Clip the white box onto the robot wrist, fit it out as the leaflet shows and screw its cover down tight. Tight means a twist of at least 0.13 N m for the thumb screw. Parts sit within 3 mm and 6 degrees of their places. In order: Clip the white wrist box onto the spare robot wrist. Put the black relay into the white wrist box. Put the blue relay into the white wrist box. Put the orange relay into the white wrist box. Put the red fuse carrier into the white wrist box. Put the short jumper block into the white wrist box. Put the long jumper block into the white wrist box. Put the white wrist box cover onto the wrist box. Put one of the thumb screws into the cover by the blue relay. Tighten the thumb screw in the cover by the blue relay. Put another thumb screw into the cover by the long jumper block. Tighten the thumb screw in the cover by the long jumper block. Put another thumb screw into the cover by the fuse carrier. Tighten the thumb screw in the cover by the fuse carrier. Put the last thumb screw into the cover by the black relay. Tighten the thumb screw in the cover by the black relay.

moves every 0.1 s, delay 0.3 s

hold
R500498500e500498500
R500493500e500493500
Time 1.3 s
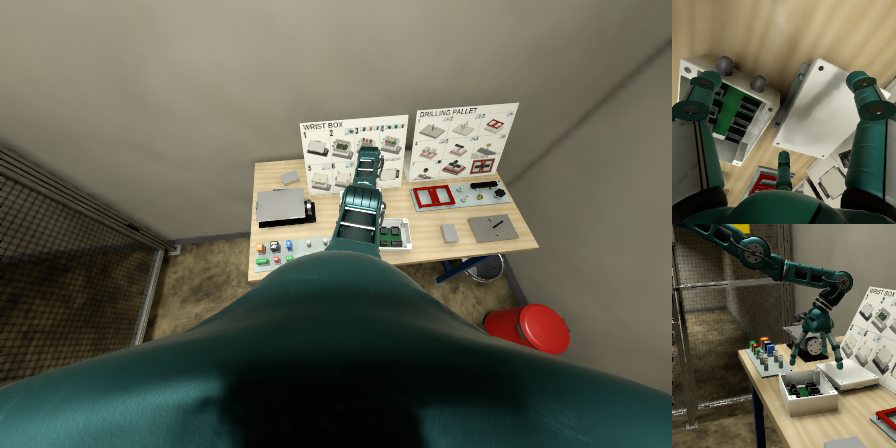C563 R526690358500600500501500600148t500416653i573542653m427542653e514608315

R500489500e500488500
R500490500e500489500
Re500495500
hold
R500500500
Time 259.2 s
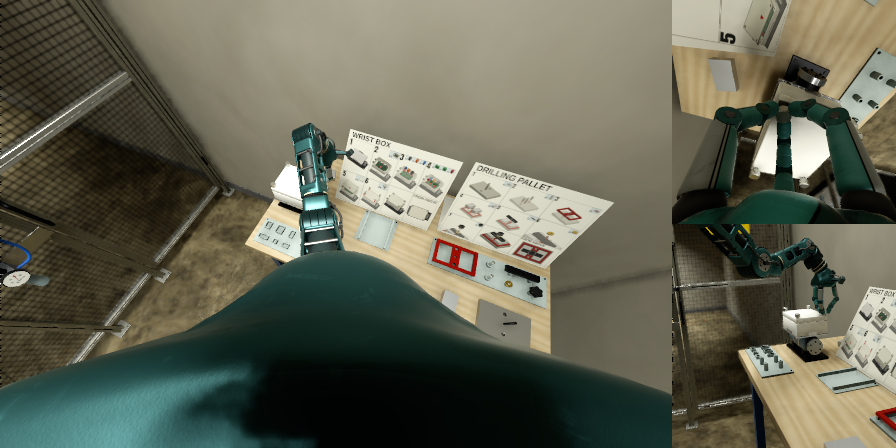C563 R489668386499600500438499421014t500484652i513507651m487508651e491619307

R500500499505553502500i484493491m518494490
R500501498510556505500i484493491m518494490
R500501498512559507500i484494491m518494490
R500500498511560510500i484494492m519493490
R500500498509559512500i484494491m519493489
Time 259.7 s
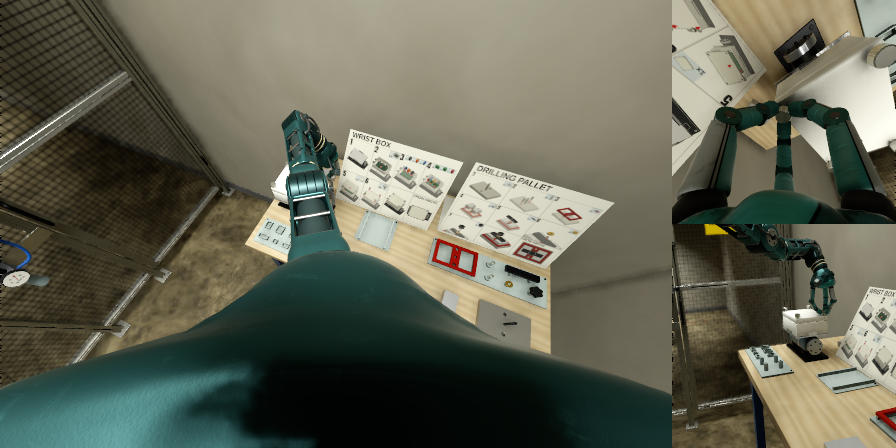C563 R489668386499600507400498509014t500484652i513507651m487508652e485601319

R500500499506559514500i484494492m520493489
R500500499503558515500t500512494i484494491m520493488
R500500500501558515500i483494491m520493488
R500500501499558515500i482493490m520493488
R500500501496559515500i482493490m520493489
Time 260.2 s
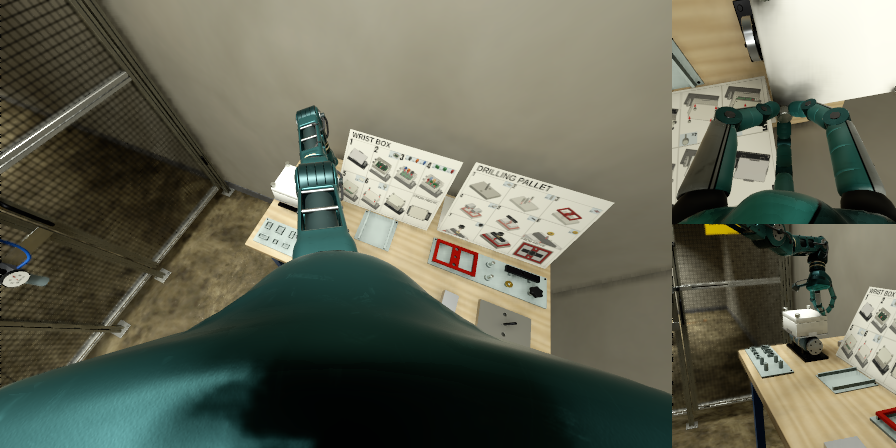C563 R489668386498597525460476589014t500485651i513508652m486508652e490597322

R500500501494559514500i481493489m520494489
R500500502491559512500i481493489m519494490
R500500502489559509500t500511495i481493489m519495490
R500500503487560506500i480493489m519495491
R500500502488557505500i481493489m519495491
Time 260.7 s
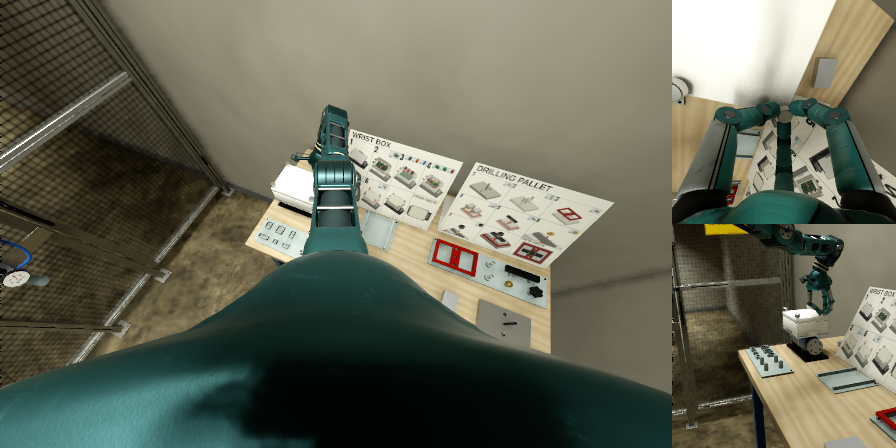C563 R489668386499598520561485577014t500485651i514508652m487507651e500596323

R500500502493552503500i481493489m518495490
R500500501497549501500i481493489m519495490
R500500500499552500500i482493490m519495490
R500500500500557500500i482494490m519495490
R500500500500560500500i482494490m519495490
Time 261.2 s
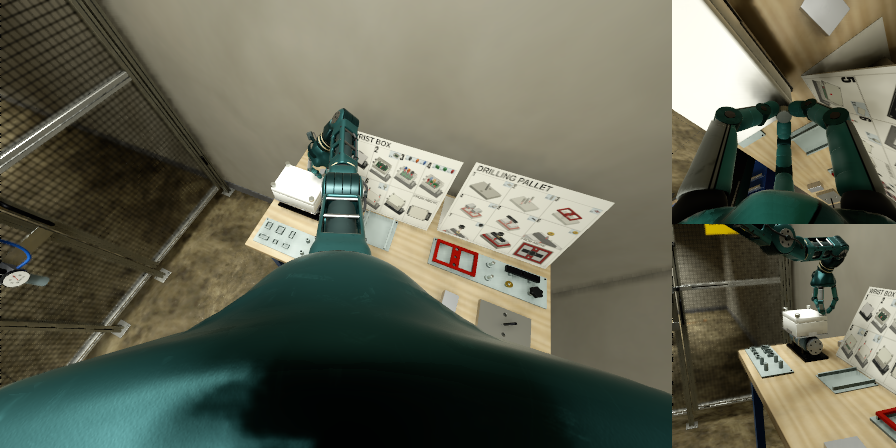C563 R489668386501600500600499491014t500484652i513508652m487507651e504602320

R500500500501558500500i481493489m519495490
R500500500501538500500i481493489m519495490
R500500500501516500500i481493489m519495490
Ri482494490m519495490
Ri482494490m519495490
